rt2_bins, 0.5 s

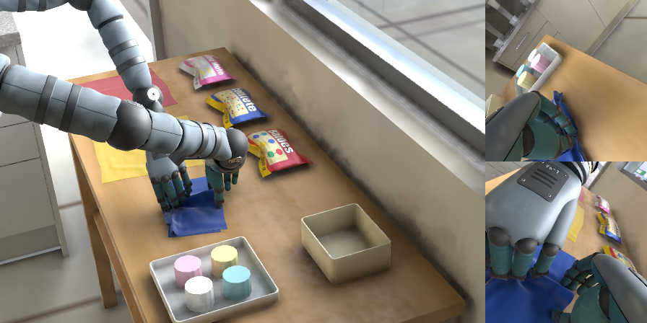R 491 -66 16, -4 8 -100, 18 98 7, 35, tips 15 24 124, 21 73 125, 4 73 125, -13 74 122, -27 76 109. L 390 -47 15, 12 -6 -99, 18 98 -3, 0, tips 13 -42 125, 21 -54 124, 2 -49 126, -13 -47 122, -28 -49 109. Camera 111 -1394 940, 27 81 -52, 93 -35 -6

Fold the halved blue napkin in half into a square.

0 125 126 130 128 128 128 130 128 125 128 128 128 128 128 128 128 128 128 128 128 128 128 128 128 128 128 128 128 255 128 128 128 128 128 128 128 128 128 128 128 128 128 128 128
